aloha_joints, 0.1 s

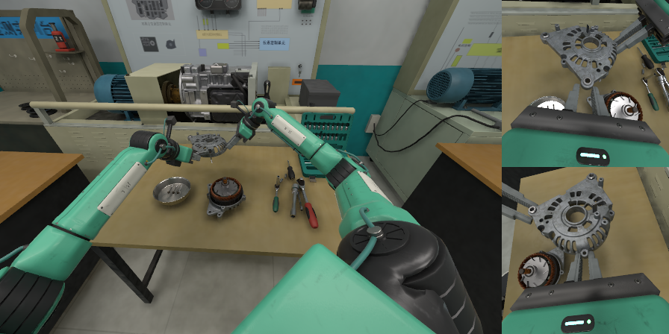R joints 48 56 -26 81 -92 79 -37, 696 -457 179, 44 48 -76, 73 -69 -2, 13. L joints 72 -11 -62 59 -119 58 -5, 701 -293 190, 31 -67 -67, -91 -41 -1, 24. Torso joints 551. Camera 121 -61 604, 59 -52 -62, -67 -75 0
[1.251, -0.195, -1.086, 1.026, -2.078, 1.006, -0.095, 0.22, 0.829, 0.981, -0.449, 1.414, -1.611, 1.381, -0.651, 0.12, 0.551]

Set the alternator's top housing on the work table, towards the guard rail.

[1.263, -0.258, -1.083, 0.893, -2.073, 0.950, -0.132, 0.17, 0.894, 0.908, -0.480, 1.276, -1.611, 1.400, -0.770, 0.00, 0.551]
